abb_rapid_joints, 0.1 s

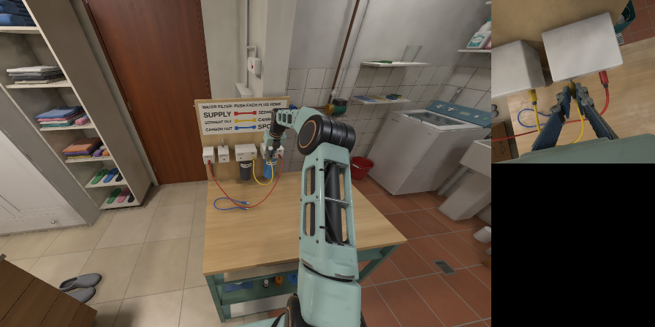R joints 23 50 23 60 -17 54 -2, 743 -124 242, 33 0 -94, 0 -100 0, 13. Torso joints 430. Base. Head -9 35. Camera 6 122 743, 81 -12 -58, -15 -99 0
MoveAbsJ [22.7,49.6,22.9,60.0,-17.0,54.3,-2.4], vmax, fine, tool0;
g_MoveTo 13.3;
Set_torso [429.9];
Set_base [0.0,0.0,0.0];
Set_head [-8.6,35.5];

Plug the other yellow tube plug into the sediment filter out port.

MoveAbsJ [22.3,50.4,22.9,58.6,-17.0,54.8,-2.6], vmax, fine, tool0;
g_MoveTo 0.0;
Set_base [0.2,0.0,0.0];
Set_head [-8.6,35.4];
